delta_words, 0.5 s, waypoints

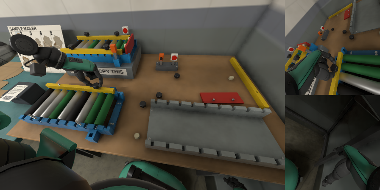R 326 646 -60, 0 100 0, 40 0 92, 96, tips 15 -12 123, 21 106 124, 4 106 125, -13 107 122, -28 104 102. L -229 303 317, 0 100 0, -86 0 -50, 8, tips 4 -32 125, 26 -65 125, 7 -44 70, -10 -41 63, -21 -40 57. Base. Head 24 42. Camera 1248, -5 77 63, 100 7 0

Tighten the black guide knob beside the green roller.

R right 0t500500500i500500500m500500500r500500500 L away 1 close 1t493500500i507500500m500500499r500500500l500500500 B500500500 E499500
